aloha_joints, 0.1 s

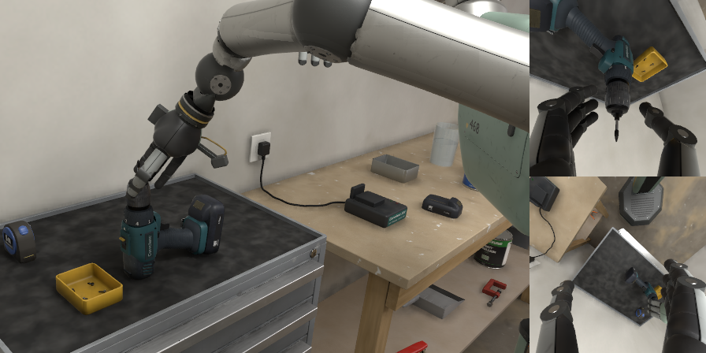R joints -1 137 32 123 -79 53 53, 369 -317 412, 0 0 -100, 0 100 0, 126, tips 0 -75 145, 23 74 147, 0 74 147, -23 74 147. L joints 106 -9 -109 71 -64 -9 71, 655 -140 191, 52 -10 -85, 19 98 0, 60, tips 0 41 145, 23 -37 147, 0 -37 147, -23 -37 147. Torso joints 880. Camera 501 738 559, -6 -93 -36, -100 3 9
[1.849, -0.155, -1.897, 1.244, -1.117, -0.153, 1.240, 0.48, 0.000, 0.041, 0.145, 0.023, -0.037, 0.147, 0.000, -0.037, 0.147, -0.023, -0.037, 0.147, -0.013, 2.391, 0.554, 2.152, -1.381, 0.929, 0.929, 1.00, 0.000, -0.075, 0.145, 0.023, 0.074, 0.147, 0.000, 0.074, 0.147, -0.023, 0.074, 0.147, 0.880]

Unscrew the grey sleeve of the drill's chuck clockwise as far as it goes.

[1.829, -0.163, -1.910, 1.218, -1.098, -0.161, 1.223, 0.41, 0.000, 0.036, 0.145, 0.023, -0.032, 0.147, 0.000, -0.032, 0.147, -0.023, -0.032, 0.147, -0.012, 2.390, 0.554, 2.154, -1.381, 0.930, 0.929, 1.00, 0.000, -0.075, 0.145, 0.023, 0.074, 0.147, 0.000, 0.074, 0.147, -0.023, 0.074, 0.147, 0.880]
